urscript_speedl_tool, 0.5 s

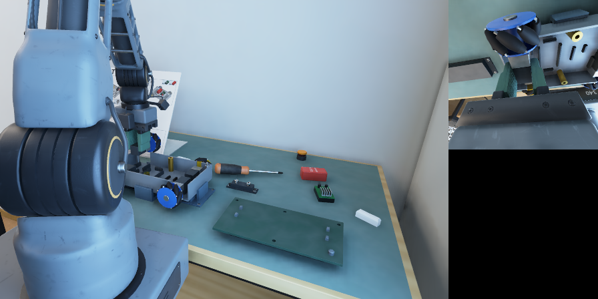R -224 264 715, 0 100 0, 93 0 -38, 26. Base. Camera 362, 1 35 94, 100 -3 0

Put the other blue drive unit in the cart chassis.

speedl(in_tool([0.000, -0.001, 0.018, 0.00, 0.00, 0.00]), a=5)
rq_move(255)
set_base([0.000, 0.000, 0.000])
